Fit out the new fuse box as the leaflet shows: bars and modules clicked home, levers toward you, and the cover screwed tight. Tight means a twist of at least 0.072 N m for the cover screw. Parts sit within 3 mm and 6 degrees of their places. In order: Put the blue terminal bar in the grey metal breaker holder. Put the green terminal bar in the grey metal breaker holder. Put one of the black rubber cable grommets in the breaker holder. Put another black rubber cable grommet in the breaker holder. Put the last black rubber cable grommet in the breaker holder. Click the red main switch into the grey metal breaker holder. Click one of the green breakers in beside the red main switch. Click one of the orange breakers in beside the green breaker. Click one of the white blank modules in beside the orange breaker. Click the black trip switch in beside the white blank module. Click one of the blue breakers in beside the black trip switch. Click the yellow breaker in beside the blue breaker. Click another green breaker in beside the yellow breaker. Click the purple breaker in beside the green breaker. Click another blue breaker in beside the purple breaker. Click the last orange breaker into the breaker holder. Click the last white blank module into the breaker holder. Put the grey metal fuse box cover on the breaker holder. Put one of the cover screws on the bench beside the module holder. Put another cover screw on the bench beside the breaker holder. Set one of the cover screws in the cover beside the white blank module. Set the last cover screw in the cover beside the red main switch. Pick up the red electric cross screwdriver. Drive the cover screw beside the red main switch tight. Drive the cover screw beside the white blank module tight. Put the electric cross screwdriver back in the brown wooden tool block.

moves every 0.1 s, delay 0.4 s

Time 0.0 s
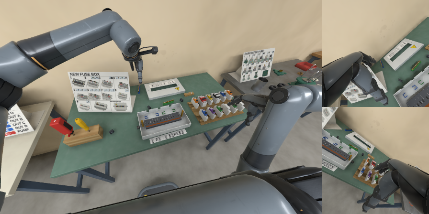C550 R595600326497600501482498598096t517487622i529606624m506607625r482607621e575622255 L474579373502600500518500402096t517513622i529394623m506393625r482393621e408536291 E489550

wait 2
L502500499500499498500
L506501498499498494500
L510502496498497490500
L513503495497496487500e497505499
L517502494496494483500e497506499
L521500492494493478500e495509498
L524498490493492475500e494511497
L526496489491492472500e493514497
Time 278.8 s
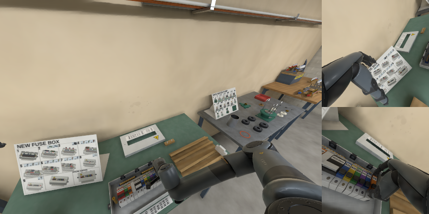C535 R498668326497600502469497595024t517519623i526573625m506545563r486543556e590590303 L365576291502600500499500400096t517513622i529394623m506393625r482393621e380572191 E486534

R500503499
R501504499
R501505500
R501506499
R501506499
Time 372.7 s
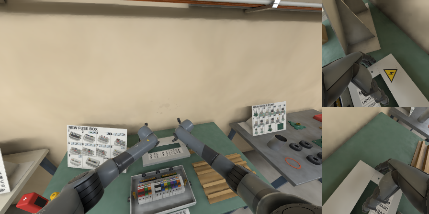C535 R538673384450586508585547525096t517487622i529608623m506606624r482605620e576612292 L475675372543586528587452514096t517513622i529393623m506394624r482395620e443600281 E486534

Rr501494500 L507497500i500503501m500509504r501513503
R493496498m500487501r500498499 L507495499i500501500m500510503r501513503
R493492497r500501498 L507491499i500499500m500512503r501513503
R493488497m500488502r500501498 L507487498501500497500i500497499m500514501r501513503
R493485496500500501500m500488502r500499498 L507484498i500499499m500512500r501513503
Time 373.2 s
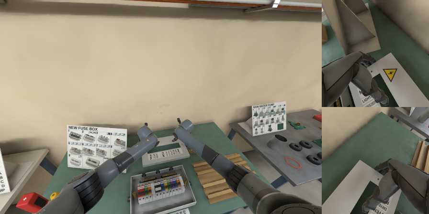C535 R538673384451587507585546525096t517487622i529605624m506603625r482603623e576612292 L475675372542586528587453514096t517513622i529393623m506394624r482395620e442600281 E486534

R493483495m500486502r500497500 L506482497i500501500m500508500r501512502
R493483495499500501500i500499500m500483501r501494502 L507482496500500497500m500505499r501510501
R493483494i500498501r501492504e505497501 L506482494m500504498r501508500
R493483493500500501500i500497501r501493504 L506482492m500503498r501506500
R493483489m500483501r501493504 L506482490r501506500
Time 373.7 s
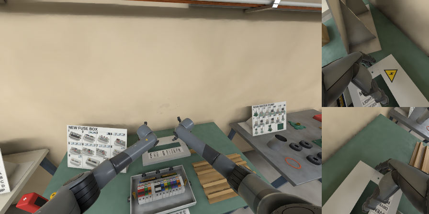C535 R538668383451587508585546525096t517487622i529607623m506607625r482606619e578611291 L474670371543586529587452514096t517513622i529393622m506397626r483398622e438601280 E486534

R494483485i500499500r501493503 L506482487i500499500m500505501r501508501e486503495
R494482483i500502499r501492502 L505482485m500508503r501511502e485503494
R493482483m500486500r501493501 L505483483i500502501m500508504r501514503
R493485480i500501500m500488501r500497499 L504486481i500501501m500508504r501513503
R497491476m500504500r500501498 L499492477m500505502r501507502
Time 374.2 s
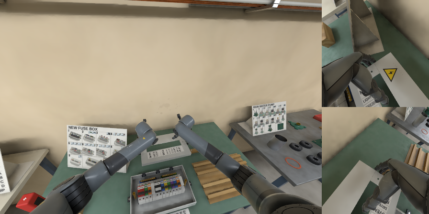C535 R538659380452588508586545525096t517487622i529605624m506604625r482604622e581611290 L474662366544585528586451515096t517513622i529392622m506393622r482394620e431602277 E486534

R498495473m500511499r500505498 L497496473500500499500m500498499r499494500
R497498471m500511499 L496498471i500501500m500496498r499491499
R496499469m500507499r500503500 L496500470
R496500469m500504500e509504481 L497500470m500497499r500496499e485507482
R496500469r500501500e509503482 L497500470
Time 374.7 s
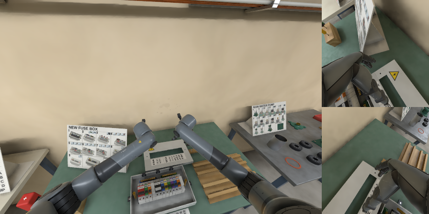C535 R535652369451587508585546525096t517487622i529606623m506595626r483599622e585613283 L475655356545585529585450514096t517513622i529394623m506401627r483407623e424606271 E486534

R496500470e508503481 L497500471
R496500470e507504481 L497500470
R497501470499501500500e507503480 L497500470
R497501469 L496500470
R496500468 L496500470499501500500
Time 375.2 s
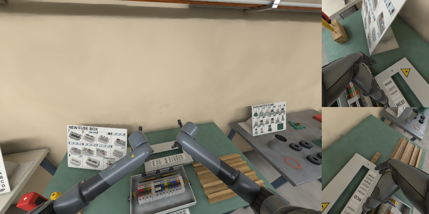C535 R533652353451587508585546525096t517487622i529606624m506604625r482603621e590616273 L473655340546584529585449514096t517513622i529398625m506396625r482398621e416611261 E486534

R496500468 L497501470
R496500469 L497501471
R497501471 L497501473
R498502474e508498483 L499502475e491501484
R499505478 L499504479
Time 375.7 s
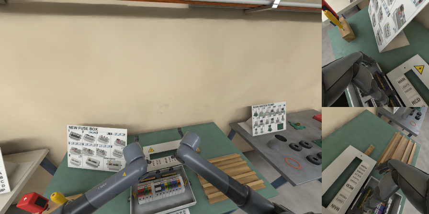C535 R532652336451587508586546524096t517487622i529606624m506604625r482603621e594618261 L472655324546584528585449513096t517513622i529398625m506395625r482397621e410614249 E486534

R500506483 L500506483
R500508487 L500507488
R501509491 L500508492
R500510495 L500510496
R500511498 L500511499
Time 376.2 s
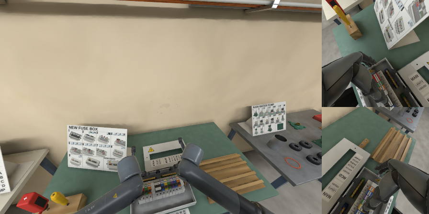C534 R531653322451587508586546524096t517487622i529606624m506604625r482603621e597617252 L471656311546584528585449513096t517513622i529398625m506395625r482397621e406615241 E486534

R500510500 L500510500
R500507501 L500508500
R500504500 L500505500
hold
hold
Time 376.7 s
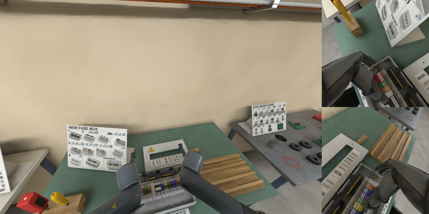C534 R531659319451587507586546524096t517487622i529606624m506604625r482603621e597617249 L471661308546584528585449513096t517513622i529398625m506395625r482397621e406616238 E486534

R499491506t500507502i500499500m500499500 L496491500t500495502i500499500m500501500
R497484511500499500500i500496501m500496500r500497500 L492483501500501500500t500489502i500505500m500507500r500505500e492494502
R496486514500495499500i500496501 L491483503501505502500t500488502i499510500m500512500r501511500
R495492514501491498500t500505501i500496501m500499500 L491488504501509504500t500491501i499511500m500512500r501511500
R494499514501486498500t500501500m500499500e504494520 L492493503501513505500i500503500m500505500r500504500
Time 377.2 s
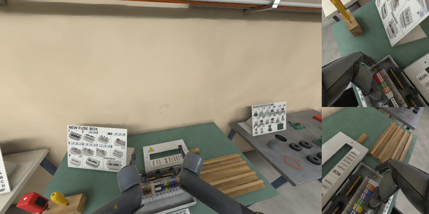C534 R531660319451587507586546524096t517487622i529606624m506604625r482603621e597617250 L471663308546584528585449514096t517513622i529398625m506396625r482397621e405616238 E486534

R494503514501483498500m500499500 L493495503502515506500t499497500i500502500m500504500r500503500
R494505514501482497500 L493496503502516507500m500502500
R494505514501483497500t500499500 L492497502502517507500t500498499
R493505513501483497500 L492497502502516506500t500498500m500501500
R493505513501483497500 L493497503501516506500t501487500i500506500m500505500
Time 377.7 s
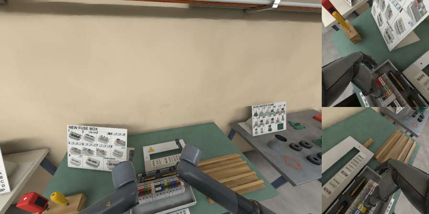C535 R528655326453588501582544538089t517495624i528600625m506601625r483600621e598615259 L466656309545587523589454499075t517500624i528408625m506408625r483408621e400611240 E486534

R494505513501483497500 L493497503501516506500t500497500i500500499m500501500e489485506
R494505513501483497500 L493497503502516506500t500502500i500499500m500499500
R494505514501483498500 L493497502502516506500
R493505513501482498500 L494497502502516506500i500499500
R493505513501482497500 L493496503502516506500
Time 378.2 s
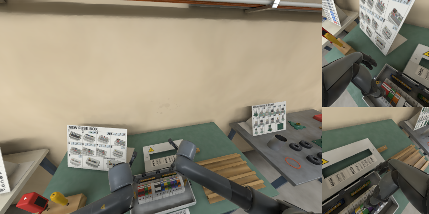C534 R525658333460591488568538563090t517493624i528600625m506600625r483600621e598613269 L462654310539591512589466471063t517492624i527413625m506412625r484410621e394604243 E486534

R493505514501483497500e498492518 L493496503502516506500
R493505514501483497500 L494497502501516506500
R493505513501483497500 L493497503502516507500
R493505513501483497500 L493497503502516507500e491485501
R493504513501482498500 L494497502502516506500e491484501
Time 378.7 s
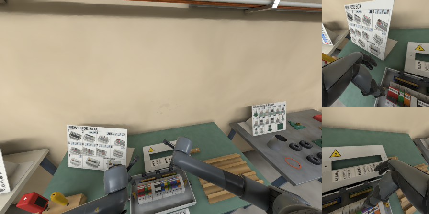C534 R522661340471593477545534582090t517494624i528600625m506600625r483600621e596609278 L458653312531595505580477444070t517496624i527410625m506410625r484410621e389597243 E486534

R493505513501482498500 L493497502502516506500
R493506513501483497500 L493497502501516506500
R493506512501483497500 L494496502501516506500
R492505513501483497500 L494497502502516506500
R492505513501483497500 L494497502502516506500
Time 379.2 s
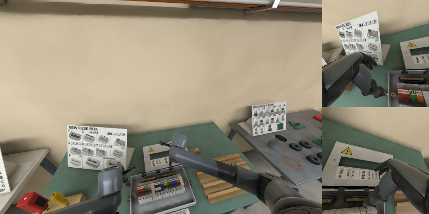C535 R519664348485594471518532593090t517494624i528600625m506600625r483600621e593606286 L454651313520598501561488422070t517496624i528410625m506410625r484410621e384590243 E486534

R493506512502483498500 L493497502502516506500
R495509509501487498500 L493497501502515506500
R497511506501491499500 L495498500501513505500
R498514503 L498498500501507503500
R500517500500499500500 L499499500
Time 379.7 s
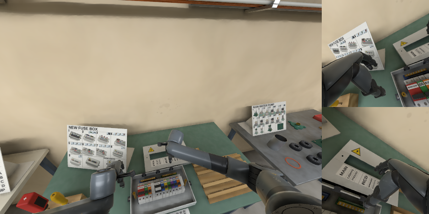C535 R515667355500595470489530595090t517494624i528600625m506600625r483600621e589604293 L451650314508600499536497407070t517496624i528410625m506410625r484410621e381583242 E486534

R500518500 L500500500500500500500
R500518500
R500518500
R500516500
R499510504
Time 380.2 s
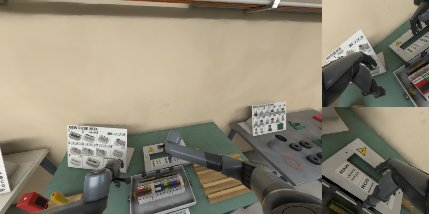C535 R514675358505595471478530593090t517494624i528600625m506600625r483600621e585606294 L449649314501600501522500402070t517496624i528410625m506410625r484410621e379581240 E486534

R497504507
R496503510
R495502511m500504500e492497508
R495503511
R495503510m500505499
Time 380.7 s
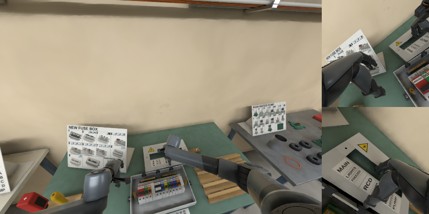C534 R514682359505596471479529593089t517494624i528600625m506597625r483600621e582608294 L448649314501600501522500402070t517496624i528410625m506410625r484410621e379581241 E486534

R495503509m500506499
R496503508m500507499
hold
hold
Rm500505500
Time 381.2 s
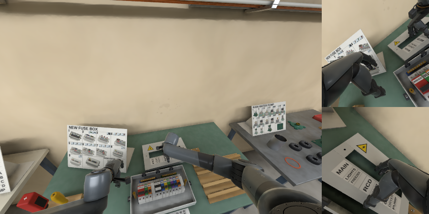C534 R511682364505596472479528594089t517493624i528600625m506597625r483600621e578607298 L449649314501600501522500402070t517496624i528410625m506410625r484410621e379581241 E486534

hold
hold
Rm500505499
L500501502
L500501503
hold
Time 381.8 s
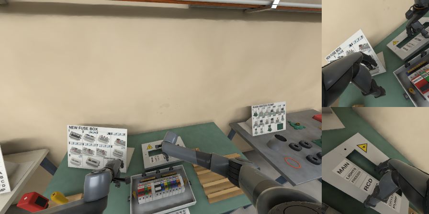C534 R510682366505596472479528594090t517493624i528600625m506600625r483600621e577607298 L448649314501600501522500402070t517496624i528410625m506410625r484410621e379581241 E486534

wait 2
R501502498500500500500
R503502494501500500500
R504501492501499501500
R505501491502499501500m500501500
R505501492506499502500m500497501
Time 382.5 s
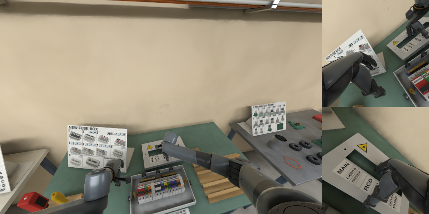C534 R510682365505596473479527594091t517493624i528600625m506601624r483600621e577607297 L449649315501600501522500402070t517496624i528410625m506410625r484410621e380581241 E486534

R504503493509499502500m500496501
R502505495513499503500m500496500
R502507496515499504500
R502508496515499504500m500499500
R502507497514500504500
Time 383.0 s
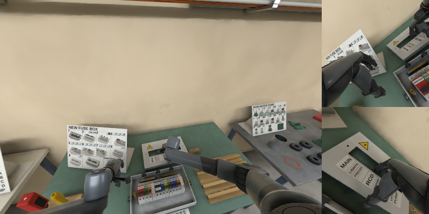C534 R513683361503598482477518595091t517494624i528600625m506602625r483600621e583609292 L449649315501600500522500402070t517496624i528410625m506410625r484410621e379581241 E486534

R501504498509500503500
hold
hold
R500501500
hold
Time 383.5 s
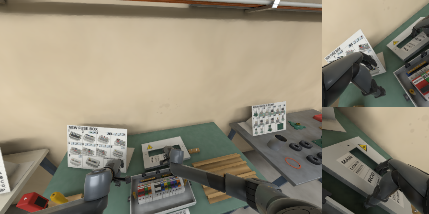C534 R513687360496600506475494597090t517494624i528600625m506600625r483600621e587614281 L449649315501600500522500402070t517496624i528410625m506410625r484410621e379581241 E486534

hold
Rt500505500i500496500m500495500r500496500
hold
Rt500505500i500496500m500495500r500496500
Rt500504500i500496500m500495500r500496500
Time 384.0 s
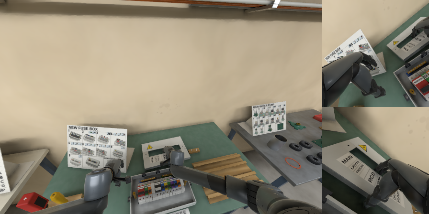C535 R513687360496600506475493597090t517494624i528600625m506600625r483600621e587614281 L449649315501600500522500402070t517496624i528410625m506410625r484410621e380581241 E486534

Rt500505500i500496500m500495500r500496500
Rt500505500i500496500m500495500r500496500
Rt500504500i500496500m500499500r500496500
Rt500506500i500498500m500498500r501494500
Rt500522500i499490501m500494500r500498500
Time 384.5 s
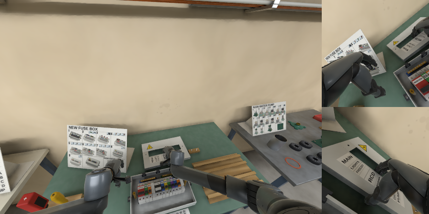C535 R513687360496600506475493597074t517502624i528593625m506592625r483593621e587614281 L449649315501600500522500402070t517496624i528410625m506410625r484410621e380581241 E486534

Rt502537496i499481500m500489499r500496500
Rt502542494i498479500m500488499r500495500
Rt503541493i498478499m500487498r500494500
Ri498477499
Rr500493500
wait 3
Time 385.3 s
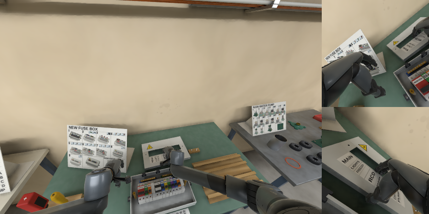C535 R513687360496600505475494597069t517505624i528590625m506590625r483592621e587614281 L449649315501600500522500402070t517496624i528410625m506410625r484410621e380581241 E486534

hold
R500497500
R500495500
R500493500
R500492500e504496502
R500491500
R500488500502500500500
R499485500
R499483500
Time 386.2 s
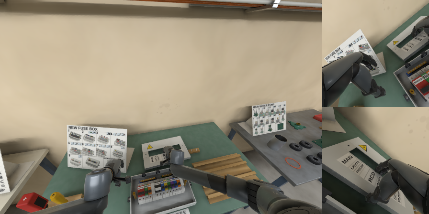C535 R514685359496600505475494597069t517505624i528590625m506590625r483592621e588613281 L449649314501600500522500402070t517496624i528410625m506410625r484410621e379581240 E486534

R499483500
R500483499
R500484499
R500486499
R500490500
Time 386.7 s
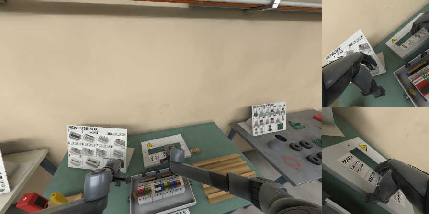C535 R513679360497600506475494597069t517505624i528590625m506590625r483592621e590611282 L449649314501600500522500402070t517496624i528410625m506410625r484410621e380581240 E486534

hold
hold
hold
R499492497
R499485494
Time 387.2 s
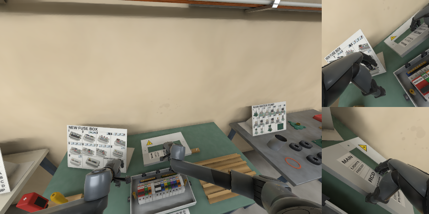C535 R513674360497600506475494597069t517505624i528590625m506590625r483592621e592609283 L449649314501600500522500402070t517496624i528410625m506410625r484410621e380581240 E486534

R499479492501500501500
R499477490t504541493r500493500e510492501
R499476489501500501500 Le499496502
R499478487500500501500
R497485479
R496493469
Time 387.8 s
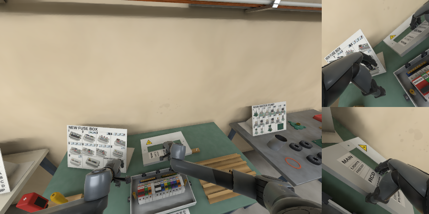C535 R513668357496600505475494597069t517505624i528590625m506590625r483592621e595607283 L449649314501600500522500402070t517496624i528410625m506410625r484410621e380581240 E486534

R495497462501501500500
R495497461
R495497461
R495497462e505504485
R495498463e504504486
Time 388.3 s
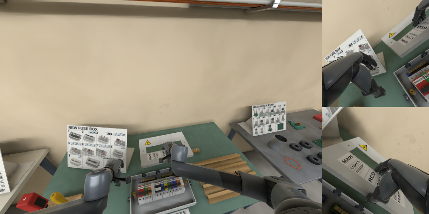C535 R512661346495600505476494597069t517505624i528590625m506590625r483591621e599607277 L449649314501600500522500402070t517496624i528410625m506410625r484410621e379580241 E486534

R496498463501501500500e503505485
R495498463e501506483
R494498462e500506483
R494498462e500505483
R495499463e500505482
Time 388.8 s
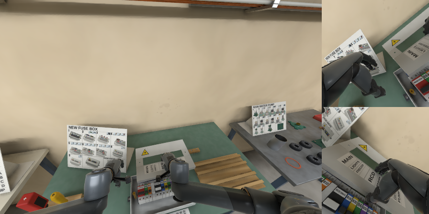C535 R509660325495600505477494597069t517505624i528590625m506590625r483591621e601609269 L449649314501600500522500402070t517496624i528410625m506410625r484410621e379580241 E486534

R496500464502501501500e500504481
R498501466503501501500
R500504471506500501500
R502507475508500502500
R503509476509500502500
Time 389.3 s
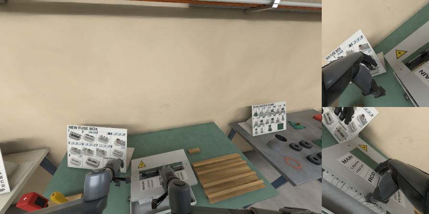C535 R507660306495600505478494597069t517505624i528590625m506590625r483591621e601612260 L449649315501600500522500402070t517496624i528410625m506410625r484410621e379580241 E486534

R502510478509500502500
R501510486
R501509493503499501500
R501509498
R501509499501500500500e499501503
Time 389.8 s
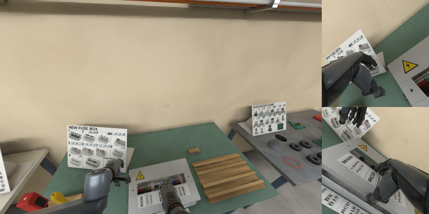C535 R507664291493598517479482596069t517504624i528590625m506589625r483591621e603612250 L449649315501600500522500402070t517496624i528410625m506410625r484410621e379580241 E486534

R500507499
R500505499
R500503499
hold
hold
